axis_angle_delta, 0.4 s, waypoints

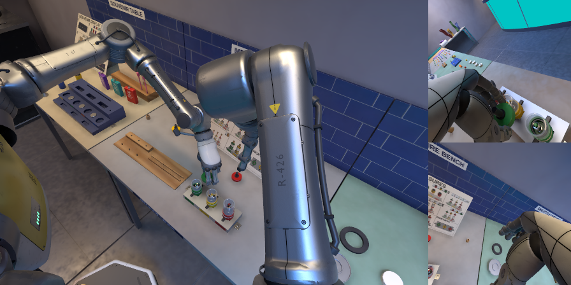R 600 -207 499, 0 0 -100, 100 0 0, 104, tips 9 -10 133, 25 112 135, 7 113 135, -11 113 131. L 591 34 138, 0 -1 -100, 10 100 -1, 36, tips 14 -24 134, 26 -76 135, 6 -76 135, -11 -47 60. Base. Camera 331 -461 892, 35 60 -72, 87 -50 1

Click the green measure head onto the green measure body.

right position: 0.0 0.1 0.1; rotation: -0.85 -0.46 -0.26 0.1; thumb: 0.0 0.0 0.0
left position: -3.6 2.7 -2.3; rotation: -0.04 0.07 -1.00 9.3; gripper: 2.1; thumb: 0.2 -3.2 -1.0; index: -0.2 1.6 -0.4; middle: 0.0 1.5 -0.5; ring: 0.0 0.0 0.0
